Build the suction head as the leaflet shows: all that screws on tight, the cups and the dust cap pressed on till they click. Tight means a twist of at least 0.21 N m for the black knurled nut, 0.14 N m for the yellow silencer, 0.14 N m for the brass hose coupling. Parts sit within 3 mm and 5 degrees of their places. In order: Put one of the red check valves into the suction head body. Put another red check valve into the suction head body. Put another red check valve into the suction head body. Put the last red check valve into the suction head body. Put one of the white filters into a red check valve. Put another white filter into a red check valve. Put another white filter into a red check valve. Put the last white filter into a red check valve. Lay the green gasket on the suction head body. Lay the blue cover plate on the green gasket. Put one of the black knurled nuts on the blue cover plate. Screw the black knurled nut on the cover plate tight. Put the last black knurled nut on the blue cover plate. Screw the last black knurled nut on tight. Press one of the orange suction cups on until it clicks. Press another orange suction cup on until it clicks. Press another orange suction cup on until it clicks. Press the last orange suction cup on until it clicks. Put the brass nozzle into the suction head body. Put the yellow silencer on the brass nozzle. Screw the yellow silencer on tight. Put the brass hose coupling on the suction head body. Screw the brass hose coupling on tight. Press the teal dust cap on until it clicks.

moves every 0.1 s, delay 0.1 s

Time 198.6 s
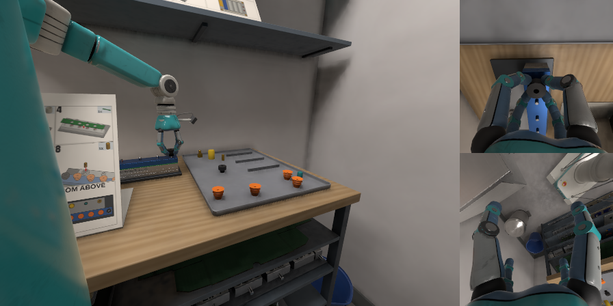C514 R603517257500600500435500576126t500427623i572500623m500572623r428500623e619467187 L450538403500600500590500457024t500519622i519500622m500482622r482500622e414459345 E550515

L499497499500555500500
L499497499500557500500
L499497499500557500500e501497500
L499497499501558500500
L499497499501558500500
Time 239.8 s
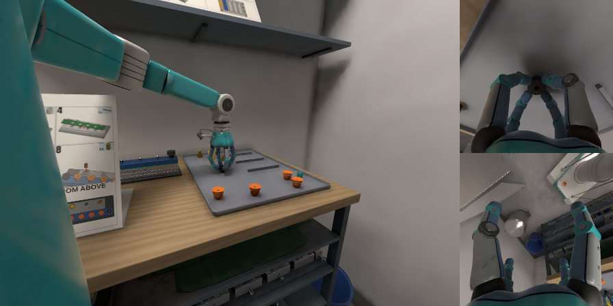C514 R603517257500600500435500576126t500427623i572500623m500572623r428500623e619467187 L495551404500600500460500592026t500520621i519500621m500481621r481500621e445476357 E550515

L499496499t500494498i489500496m500509497r510500496
L499491499t500493497i488500495m500510496r512500495
L499480499t500492497i487500495m500511495r513500495
L499471499i486500494m500513494r514500494
L499473499t500491496i485500493m500514493r515500493e499486500
L499481499t500490495i483500491m500515492r516500491
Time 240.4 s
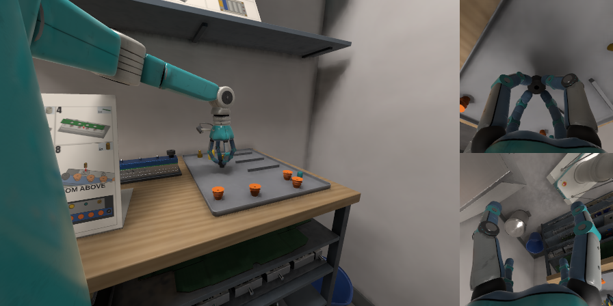C514 R603517257500600500435500576126t500427623i572500623m500572623r428500623e619467187 L495544404500600500460500592025t500520622i519500621m500482621r481500621e443473357 E550515

L499489500t500489495i482500491m500516492r517500491
Lt500488494i481500490m500517491r518500490
Li480500489m500518490r519500490
Lt500487493r520500489
L499497499t500493497i489500495m500510495r511500495
